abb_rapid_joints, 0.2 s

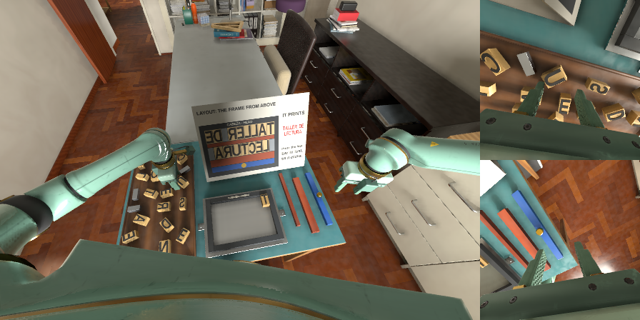R joints 94 55 -123 108 -120 69 -143, 404 -299 130, 0 0 -100, 0 -100 0, 50. L joints 27 45 -44 102 83 -108 4, 393 286 67, 0 0 -100, -94 -35 0, 53. Torso joints 409. Base. Camera 114 10 654, 56 8 -83, 13 -99 0
T_ROB_R: MoveAbsJ [93.7,55.4,-122.7,107.8,-120.4,69.1,-143.3], vmax, fine, tool0;
T_ROB_R: g_MoveTo 49.6;
T_ROB_L: MoveAbsJ [27.2,45.4,-44.0,102.4,82.5,-107.5,3.6], vmax, fine, tool0;
T_ROB_L: g_MoveTo 53.0;
Set_torso [408.8];
Set_base [0.0,0.0,0.0];

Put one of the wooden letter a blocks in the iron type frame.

T_ROB_L: MoveAbsJ [29.4,47.1,-40.9,93.3,83.7,-103.5,-7.7], vmax, fine, tool0;
Set_base [0.1,0.1,0.0];
